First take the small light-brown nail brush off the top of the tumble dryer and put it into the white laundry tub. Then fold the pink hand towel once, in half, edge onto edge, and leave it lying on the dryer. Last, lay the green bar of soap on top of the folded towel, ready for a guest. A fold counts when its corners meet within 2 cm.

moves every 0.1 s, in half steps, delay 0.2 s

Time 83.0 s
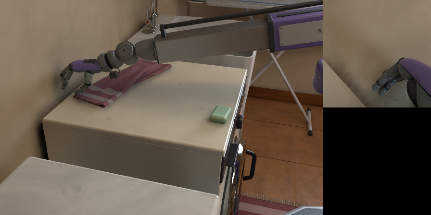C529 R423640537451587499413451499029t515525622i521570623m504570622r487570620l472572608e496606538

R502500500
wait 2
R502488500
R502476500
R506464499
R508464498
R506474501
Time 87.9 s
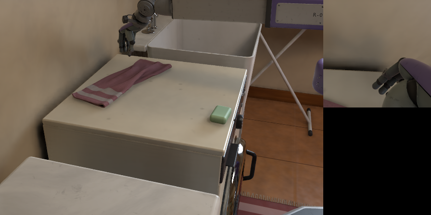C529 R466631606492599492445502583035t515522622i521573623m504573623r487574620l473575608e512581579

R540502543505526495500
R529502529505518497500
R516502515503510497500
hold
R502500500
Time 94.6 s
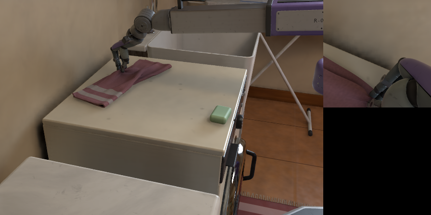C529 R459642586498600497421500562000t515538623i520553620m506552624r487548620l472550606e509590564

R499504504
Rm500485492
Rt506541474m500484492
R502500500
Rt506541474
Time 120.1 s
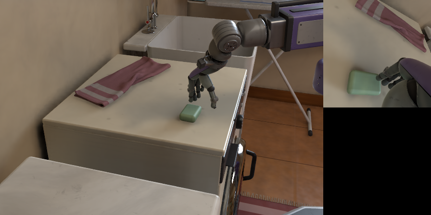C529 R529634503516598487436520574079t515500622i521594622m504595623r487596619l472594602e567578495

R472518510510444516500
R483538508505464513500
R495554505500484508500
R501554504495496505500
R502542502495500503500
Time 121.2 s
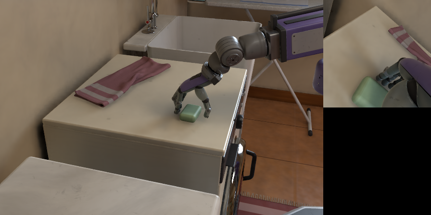C529 R522645506506600497408507537080t515500622i521595622m504595623r487596619l472595602e571589503

Rt500507500i500493501m500493500r500493500l501494502
Rt500510500i500490501m500490500r500490500l500492503
Rt500511500i500490501m500490500r500489500l500494502
Rt500508500i500490500m500490500r500489500l500494502
Rt500506500i500489500m500489500r500489500l500493502
Rt500505500i500490500m500489500r500489500l500492502
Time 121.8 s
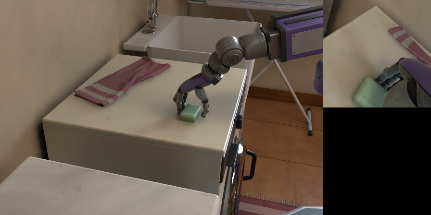C529 R522645506506600497408507537057t515511622i521583623m504584623r487583619l472586605e571589503

Rt500495500i500501500m500498500r500495500l500491502
Rt500505499i500498500m500500499r500499500
Rt500516497i499494499m500500499r500499500
R500488502t501521496i499489498m500495498r501496499
R497464503t500517497
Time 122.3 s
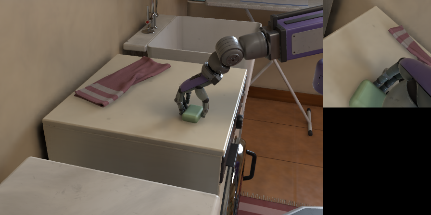C529 R522645506506600497408507537049t516512622i521576623m504577623r487575620l472575608e571589503

R491444508t500520496i500484498m501489498l500498500
R485438514l500496500
R485452514
R491476508t499522495m500492498l501499500
R498494502l501498500
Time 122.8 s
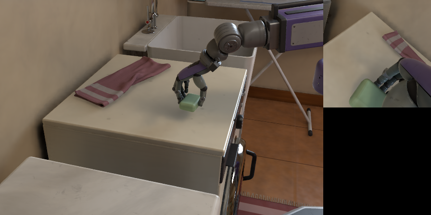C529 R520634507506600497408507537046t517513623i521575623m504575623r488574619l472572608e570582504

hold
Rt498522495l500499500
R499500504
R483500516500502500500
R462500531500504500500
R441500548500504500500
R428500563500506500500
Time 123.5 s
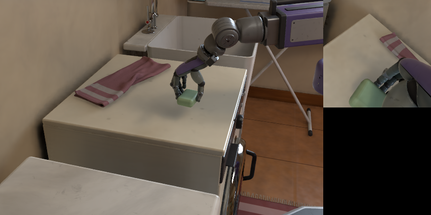C529 R518632509506600497408507538046t517513623i521575623m504575623r488574619l472572608e567579505

R422498574500506500500
R421498579500508500500
R424496582500506502500
R426496584500506502500
R431496587500506502500
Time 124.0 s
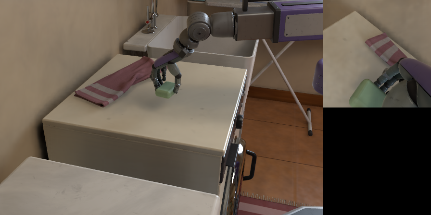C529 R500632524507600497410508542046t517513623i521575623m504575623r488574619l472572608e549579516

R435496590500506502500
R438494593500506502500
R440494593502506502500
R443494594502506502500
R445494596500506502500t497522494i500486498r500497500
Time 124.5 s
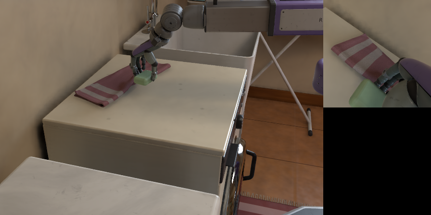C529 R482631546507600496412508547046t517513623i521575623m504575623r488574619l472572608e531578534

R450494599500506502500
R453500596502506502500
R459516585502506502500
R468534568
R479546543
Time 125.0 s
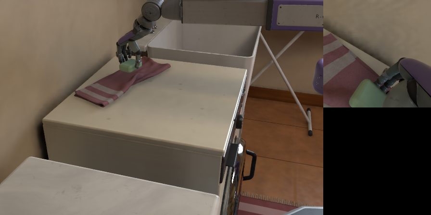C529 R469630570506600496414508551046t516514622i521575623m504575623r488575620l472572608e516577554

R487550523
R493542508
R498530502500502500500
R502516500
R502506500
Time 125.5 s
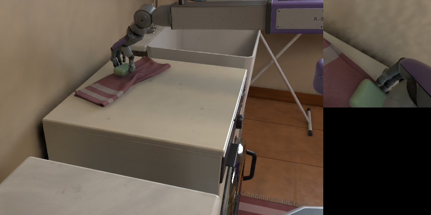C529 R463640580506600496415507552046t515514622i521575623m504575623r488575620l472572608e509586563

hold
hold
hold
Rt499522495r500495499
R503498497
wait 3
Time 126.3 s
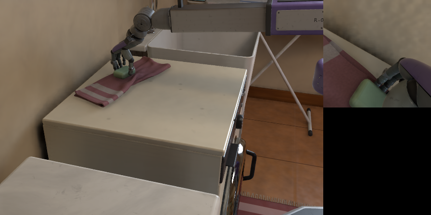C529 R463642580506600496416507553047t516513623i521575623m504575623r487574620l472572608e509588563

R502500500
R502502500t499517497i500490499m500494499r500497500
Rt500506500i500497500m500498500r500499500l500499500
Rt500499500i500501500m500501500r500501500l500501500
hold
Ri500501500m500501500r500501500l500502500
Rt500499500i500501500m500501500r500501500l500502500
Rt500497500i500503500m500503500r500503500l500503500
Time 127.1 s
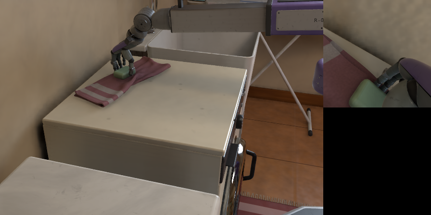C529 R463642580506600496416507553050t516511623i521577623m504576623r487575620l472573608e509588563

Rt499494499i500507500m500508500r500509500l500508499
Rt499493499i500510500m500510500r500512500l500512497
Ri500510500m500510500r500511500l501510498
Rt500499500l500508498
Rl500505498
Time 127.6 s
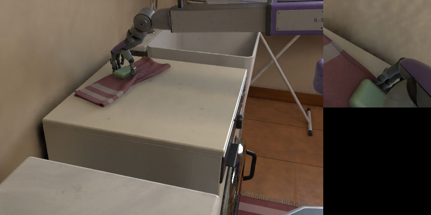C529 R463642580506600496416507553066t515505622i521586623m504586623r487586620l472584606e509588563

R502496500
R502476500
R502450500
R510422498
R523406493
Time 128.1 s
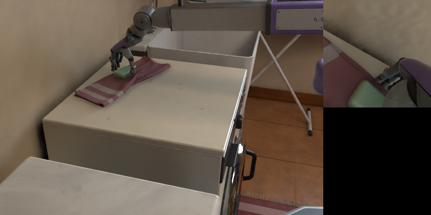C529 R462639580506600496416507553070t515505622i521590623m504590623r487590620l473590604e509587563

R544404486
R561410479
R571422477
R571434477
R565448478
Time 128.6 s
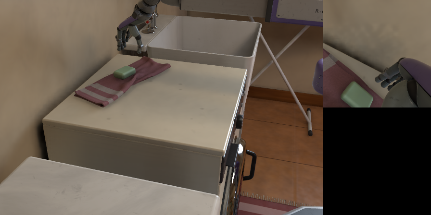C529 R471617577506600496416507553070t515505622i521590623m504590623r487590620l473590604e517568560

R555458480
R544470484
R533478491
R520488496
R508496498
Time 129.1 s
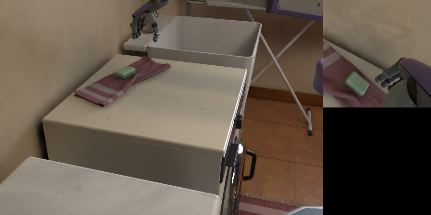C529 R485606572506600496416507553070t515505622i521590623m504590623r487590620l473590604e531558555

hold
hold
hold
hold
hold
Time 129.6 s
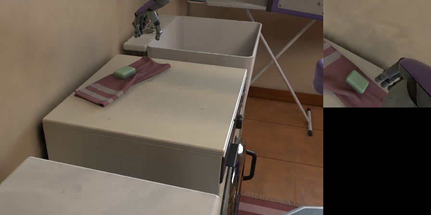C529 R486605572506600496416507553070t515505622i521590623m504590623r487590620l473590604e533556555

hold
hold
hold
hold
hold
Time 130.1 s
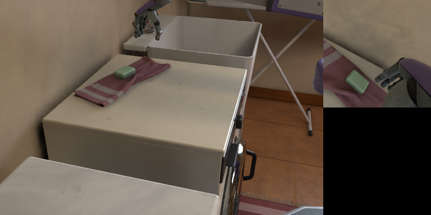C529 R486605572506600496416507553070t515505622i521590623m504590623r487590620l473590604e533556555

done
